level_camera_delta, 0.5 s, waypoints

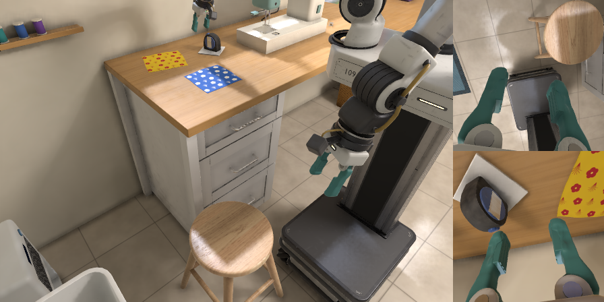R -106 387 1198, -22 94 25, -75 0 -66, 43. L 184 410 387, -25 97 -7, -26 0 96, 43. Camera 1332, -1 66 75, 100 1 0

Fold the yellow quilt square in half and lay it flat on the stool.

R426550402510550506487 L500500500
